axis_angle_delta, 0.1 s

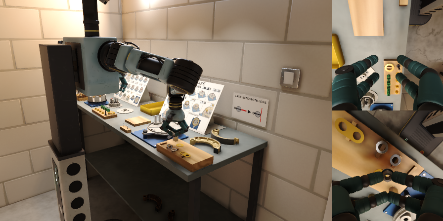R 316 -246 86, 0 0 -100, -60 80 0, 9, tips 19 -13 108, 19 13 108, -19 6 107, -19 -6 107. L 303 334 200, 0 0 -100, -100 -3 0, 32, tips 19 24 131, 19 -24 131, -19 -24 131, -19 23 131. Base. Camera -319 -1090 527, 55 79 -29, 82 -57 0

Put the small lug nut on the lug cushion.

right position: -1.1 5.1 0.1; rotation: 0.01 0.01 1.00 23.3; gripper: 0.0; thumb: 0.0 0.4 -0.2; index: 0.0 -0.7 -0.4; middle: 0.0 -0.4 -0.3; ring: 0.0 0.5 -0.4
left position: 0.0 0.0 0.0; thumb: 0.0 0.1 0.0; index: 0.0 0.0 0.0; middle: 0.0 -0.1 0.0; ring: 0.0 0.1 0.0
base: 0.0 0.0 0.0
